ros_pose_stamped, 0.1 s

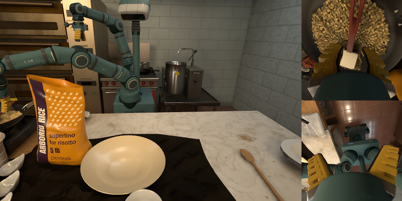R 390 48 448, 0 0 -100, 0 -100 0, 87. L 644 554 168, 22 3 -97, -97 -12 -22, 37. Camera 5 1302 490, -8 -93 -36, -100 8 2
right_pose: {position: {x: 0.3905, y: 0.0482, z: 0.4482}, orientation: {x: 1.000, y: 0.000, z: 0.000, w: 0.000}}
right_gripper: {position: 0.0870}
left_pose: {position: {x: 0.6443, y: 0.5537, z: 0.1677}, orientation: {x: -0.744, y: 0.659, z: -0.072, w: 0.087}}
left_gripper: {position: 0.0365}

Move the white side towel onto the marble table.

right_pose: {position: {x: 0.3903, y: 0.0481, z: 0.4483}, orientation: {x: 1.000, y: 0.000, z: 0.000, w: 0.000}}
left_pose: {position: {x: 0.6222, y: 0.5472, z: 0.1957}, orientation: {x: -0.739, y: 0.666, z: -0.066, w: 0.075}}
left_gripper: {position: 0.0350}
